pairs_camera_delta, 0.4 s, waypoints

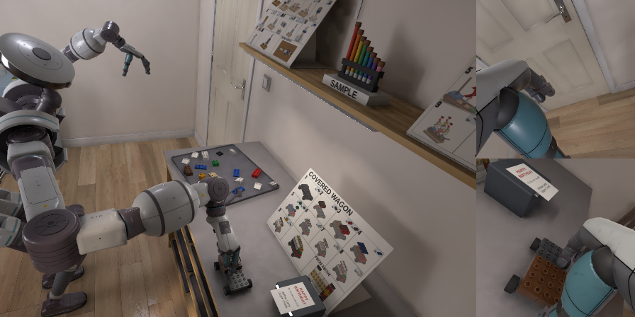R -41 345 967, -11 84 53, 39 52 -76, 49, tips 21 10 153, 21 105 154, 9 54 92. L -606 -513 1693, -11 84 53, -78 26 -57, 119, tips 21 14 152, 30 -130 154, 6 -130 154. Camera 866, 11 -84 -53

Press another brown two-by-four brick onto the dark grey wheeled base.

R: position x=+0 y=-6 z=-4 grip=-1 thumb thumb_x=+0 thumb_y=+0 thumb_z=+0 index index_x=+0 index_y=+0 index_z=+0 middle middle_x=+0 middle_y=+0 middle_z=+1 | L: position x=+0 y=+0 z=+0
